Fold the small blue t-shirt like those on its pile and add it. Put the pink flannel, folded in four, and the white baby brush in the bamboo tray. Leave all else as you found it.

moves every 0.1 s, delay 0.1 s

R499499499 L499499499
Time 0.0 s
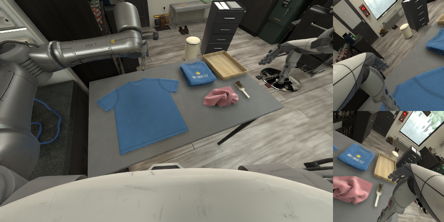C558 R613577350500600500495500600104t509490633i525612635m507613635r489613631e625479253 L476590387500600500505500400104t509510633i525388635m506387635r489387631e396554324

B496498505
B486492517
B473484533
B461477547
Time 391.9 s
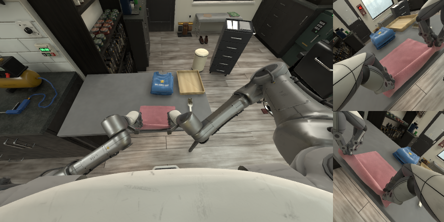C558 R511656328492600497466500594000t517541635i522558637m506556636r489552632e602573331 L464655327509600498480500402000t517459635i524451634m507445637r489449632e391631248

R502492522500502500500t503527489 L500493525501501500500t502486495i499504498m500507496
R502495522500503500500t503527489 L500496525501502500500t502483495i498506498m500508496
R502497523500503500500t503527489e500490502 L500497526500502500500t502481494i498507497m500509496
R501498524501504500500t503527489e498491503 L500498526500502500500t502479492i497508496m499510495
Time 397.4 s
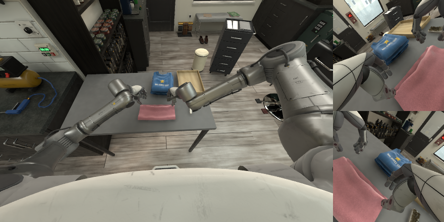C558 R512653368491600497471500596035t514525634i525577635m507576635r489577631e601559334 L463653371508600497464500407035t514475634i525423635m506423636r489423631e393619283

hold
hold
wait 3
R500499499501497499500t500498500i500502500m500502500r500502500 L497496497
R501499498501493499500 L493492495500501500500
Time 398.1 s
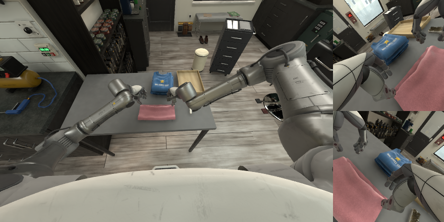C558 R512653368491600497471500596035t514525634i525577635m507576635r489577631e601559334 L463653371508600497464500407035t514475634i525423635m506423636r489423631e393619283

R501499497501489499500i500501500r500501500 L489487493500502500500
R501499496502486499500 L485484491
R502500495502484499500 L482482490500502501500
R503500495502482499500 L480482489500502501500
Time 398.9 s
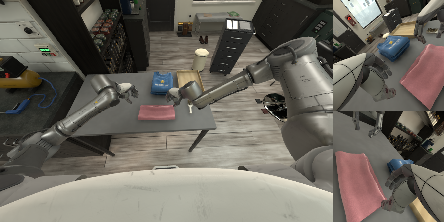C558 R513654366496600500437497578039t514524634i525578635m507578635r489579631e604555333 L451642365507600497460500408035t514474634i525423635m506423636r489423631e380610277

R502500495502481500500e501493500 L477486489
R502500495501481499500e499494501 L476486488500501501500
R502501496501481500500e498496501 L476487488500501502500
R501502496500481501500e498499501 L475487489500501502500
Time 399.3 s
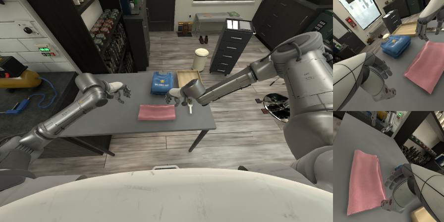C558 R514654364497600502416496554039t514524634i525578635m507578635r489579631e605552332 L439635360505600498458501409035t514474634i525423635m506423636r489423631e371604270

R502503496500481501500 L475487488500501502500
R502506495500481501500 L474489488500501501500
R502505496500481502500 L474489488501502501500
R501507496500481502500 L474491488
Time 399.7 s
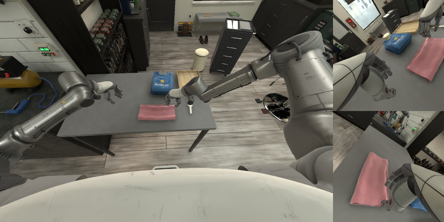C558 R514656363495600502404495529039t514524634i525578635m507578635r489579631e605552333 L428631355503600499456500410035t514474634i525423635m506423636r489423631e364596263

R502507496500482501500 L475492489500501502500
R502506496500485501500 L478493490
R501505497500488501500 L483495492500501501500
R501504498500491500500 L488497494
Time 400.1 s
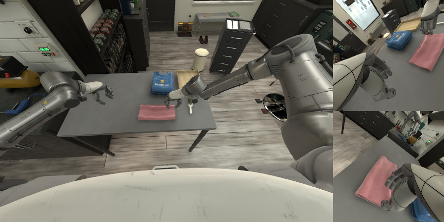C558 R515658361493600501400493506039t514524634i525578635m507578635r489579631e603555334 L419628352501600500455500411035t514474634i525423635m506423636r489423631e358588255

L493497497
R501499499500499500500
hold
R501499499
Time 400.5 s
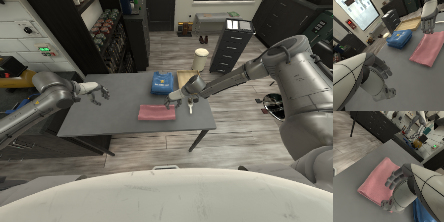C558 R515660361493600500400493495039t514524634i525578635m507578635r489579631e601555334 L414627350501600500454500411035t514474634i525423635m506423636r489423631e356585252

hold
hold
R501502499
R501506499500500501500
R502510498
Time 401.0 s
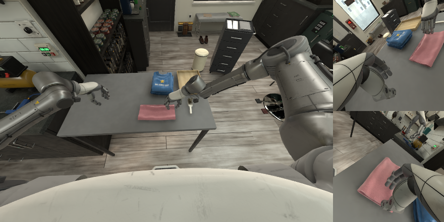C558 R515660361493600500400493495039t514524634i525578635m507578635r489579631e601556334 L414627350501600500454500411035t514474634i525423635m506423636r489423631e356585253

R502512498500500502500
R503514499
R503513499500500502500
R502511499
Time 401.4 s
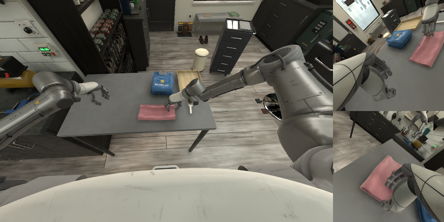C558 R515666361491600499401491495039t514524634i525578635m507578635r489579631e602561333 L414627350501600500454500411035t514474634i525423635m506423636r489423631e356585253

R502507499
R501504499
R501502499
hold
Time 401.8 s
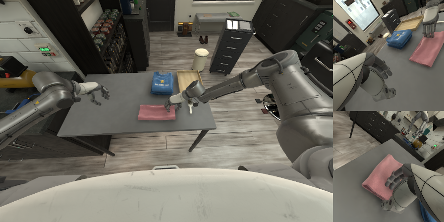C558 R515668361490599499401490495039t514524634i525578635m507578635r489579631e602565333 L414627350501600500454500411035t514474634i525423635m506423636r489423631e356585253

hold
R500502499t500503500i500497500m500497500r500496500
R499502499t501505500i500496500m500495500r500495500
R498503499t501505500i500496500r500495500
R498503499500500501500t501505500i500496500m500495500r500495500 L501499499
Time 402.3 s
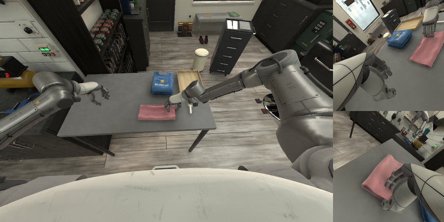C558 R515668361490599499401490495034t514525634i525575635m507575635r489575631e602565333 L414627350500600500454500411035t514474634i525423635m506423636r489423631e356585253

R498503499t501505500i500496500m500495500r500495500
R498503499i500496500m500495500r500495500
R498503499t501506500i500495500m500495500r500495500
R498503499t501506500i500495500m500495500r500494500
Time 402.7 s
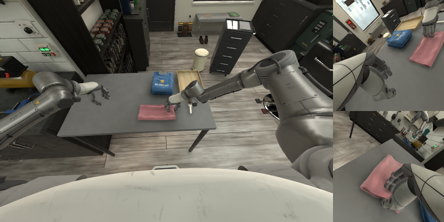C558 R514668361490599499401490495028t515527634i525571635m507570635r489569632e601565333 L414627350500600500454500411035t514474634i525423635m506423636r489423631e356585253

R497503499t501506500i500495500m500495500r500494500
R498503499t501506500i500495500m500495500r500494500
R498503499t501507500i500495500m500495500r500494500
R498503499t501507499i500495500m500495500r500494500
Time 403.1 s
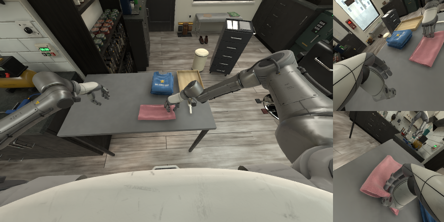C558 R513668361489599499401489495018t515531635i525565636m507565635r489562632e601565333 L414627350501600500454500411035t514474634i525423635m506423636r489423631e356585253

R498503499t501508499i500495500m500495500r500494499
R498503499t502509499i500494500m500495500r500493499
Rt501504499i499494500m500495500r500494499
Ri499493500m500494500r500495500
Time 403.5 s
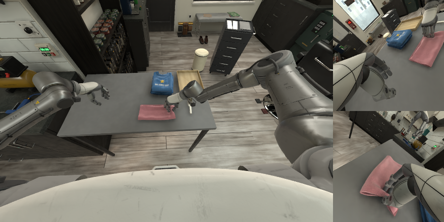C558 R511668361489599499401489495012t515532636i525560636m507561636r489555632e600566334 L414627350500600500454500411035t514474634i525423635m506423636r489423631e356585253

Ri499493499m500499500
Rt502511498i499496498m499498499
Rt503520495i498492497m499496498
Rt503529491i497489495m499493497
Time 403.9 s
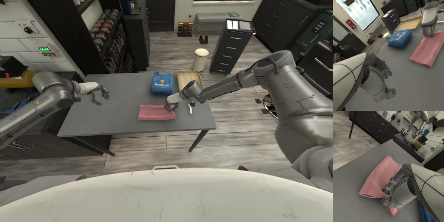C558 R511668361489599499401489495011t515530635i525555636m507559636r489552632e600566334 L414627350501600500454500411035t514474634i525423635m506423636r489423631e356585253

R502504499t504530490i498488495m500492497
Rt504529490m500493497
R502503499t503529490i498488495m500493497
R502500498500500499500t504530490m499492497
R501496498t504530490
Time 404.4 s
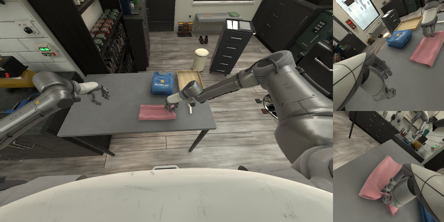C558 R511668361489599499401489495005t516534635i526552635m507557635r489552632e600566334 L414627350501600500454500411035t514474634i525423635m506423636r489423631e356585253

R499490499500500498500t504530490
R497485499500500497500t504530489i495488495m500492496
R495482499500500496500t504530489m500491496
R494483499500500496500t504530489
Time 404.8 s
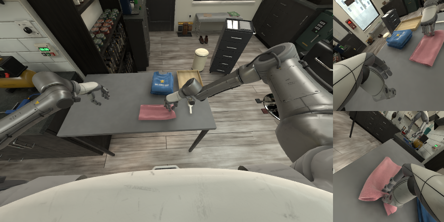C558 R510664360492600500400492495004t516535635i526553635m507556636r489551632e598561335 L414627350500600500454500411035t514474634i525423635m506423636r489423631e356585253

R495486499t504530489i496486494
R496490499500500498500t504530489
Rt504530489
Rt504530489
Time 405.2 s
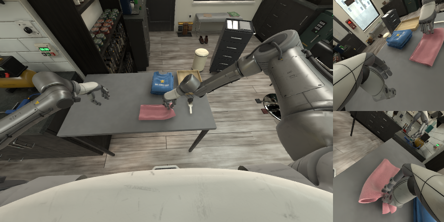C558 R508659361496600500400496495003t516535636i527552635m507556636r489551632e594553337 L414627350501600500454500411035t514474634i525423635m506423636r489423631e356585253

R501499499t504530489
Rt504530489
Rt504530489
Rt504530489
Rt504530489
Rt504530489
Rt504530489
Rt504530489
Rt504530489
Rt504530489
Rt504530489
Rt504530489
Rt504530489
Rt504530489
Rt504530489
Rt504530489
Rt504530489
Rt504530489
Rt504530489
Rt504530489
Rt504530489
Rt504530489
Rt504530489
Rt504530489
Rt504530489
Rt504530489
Rt504530489
Rt504530489
Rt504530489e502508499
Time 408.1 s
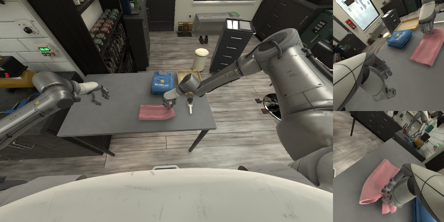C558 R508659361496600499400496495003t516535636i527552635m507556636r489551632e594552337 L414627350501600500454500411035t514474634i525423635m506423636r489423631e356585253

Rt504530489e506515497
R501499499t504530489e509517495
Rt504530489e508519495
Rt504530489e509520494
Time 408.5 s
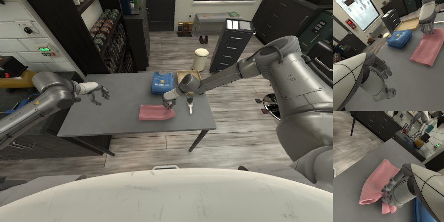C558 R508659360496600500400496495003t516535636i527552635m507556636r489551632e596556336 L414627350501600500454500411035t514474634i525423635m506423636r489423631e356585253

Rt504530489e509522493
Rt504530489e509524492
Rt504530489e509526491
Rt504530489e508529490
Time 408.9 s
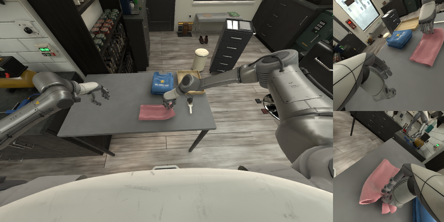C558 R508659361497600500400496496003t516535636i527552635m507556636r489551632e600564333 L414627350501600500454500411035t514474634i525423635m506423636r489423631e356585252

Rt504530489e508530488
Rt504530489e506532487
Rt504530489e505534486
Rt504530489e502536485
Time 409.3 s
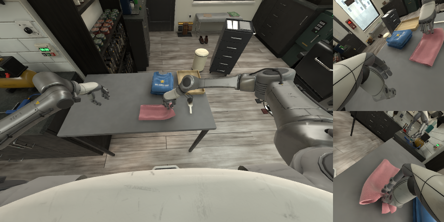C558 R508659361496600500400496495003t516535636i527552635m507556636r489551632e604576328 L414627350501600500454500411035t514474634i525423635m506423636r489423631e356585252

R499498499t504530489e499532487
R496494499500500498500t504530489e494513497
R492490499501500495500t504530489e489494508
R486485499501499493500t504531489
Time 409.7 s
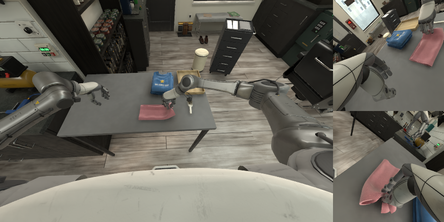C558 R507658361498600500400498496003t516535636i527552635m507556636r489551632e605587324 L414627350500600500454500411035t514474634i525423635m506423636r489423631e356585253

R482484498500499491500t504531489
R478484499500500489500t504531489
R475486498501501489500t504531489
R474489498501501488500t504531489m499491496
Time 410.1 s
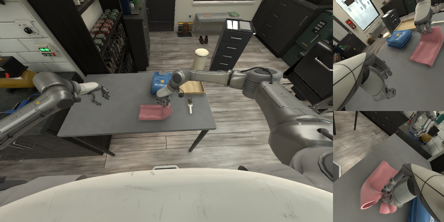C558 R499652361512599500401512495003t516535636i527552635m507556636r489551632e596579331 L414627350500600500454500411035t514474634i525423635m506423636r489423631e356586253

R474491498501501488500t504531488
R473493499501501488500t504531488
R473496499501500489500t504532488
R474499498500500489500t504532488
